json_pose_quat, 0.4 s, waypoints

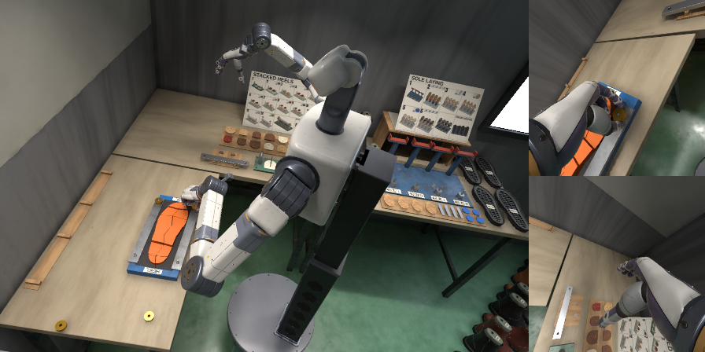R 538 -317 432, 0 0 -100, 100 0 0, 96, tips 15 -12 123, 21 106 124, 4 106 125, -13 107 122, -28 104 102. L 438 61 53, 0 0 -100, -98 21 0, 9, tips 4 -30 125, 26 -62 125, 7 -45 70, -10 -41 62, -22 -41 55. Camera -39 786 1066, 22 -70 -68, -89 -43 16
{"right": {"position": [0.538, -0.317, 0.432], "rotation": [0.000, -0.707, -0.707, 0.000], "gripper": 0.096, "thumb": [0.015, -0.012, 0.123], "index": [0.021, 0.106, 0.124], "middle": [0.004, 0.106, 0.125], "ring": [-0.013, 0.107, 0.122], "little": [-0.028, 0.104, 0.102]}, "left": {"position": [0.438, 0.061, 0.053], "rotation": [0.002, 0.629, -0.778, -0.002], "gripper": 0.009, "thumb": [0.004, -0.030, 0.125], "index": [0.026, -0.062, 0.125], "middle": [0.007, -0.045, 0.070], "ring": [-0.010, -0.041, 0.062], "little": [-0.022, -0.041, 0.055]}}

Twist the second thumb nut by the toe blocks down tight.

{"left": {"gripper": 0.005, "thumb": [-0.003, -0.031, 0.125], "index": [0.033, -0.061, 0.125], "middle": [0.007, -0.045, 0.069], "ring": [-0.010, -0.041, 0.061], "little": [-0.021, -0.041, 0.054]}}
